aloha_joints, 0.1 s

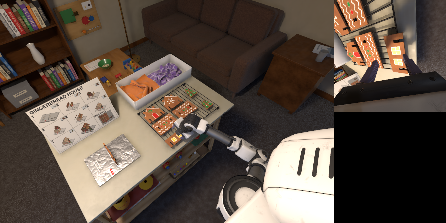R joints 83 59 -86 121 53 -85 115, 719 -140 878, 44 4 -90, -89 -8 -44, 67. Torso joints 685. Base. Camera 241 237 1816, 53 -35 -77, -59 -81 -4
[1.457, 1.026, -1.501, 2.103, 0.919, -1.482, 2.006, 0.61, 0.685, 0.000, 0.000, 0.000]

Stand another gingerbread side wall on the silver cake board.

[1.443, 0.906, -1.426, 2.104, 0.854, -1.567, 1.931, 0.61, 0.686, 0.000, 0.000, 0.000]
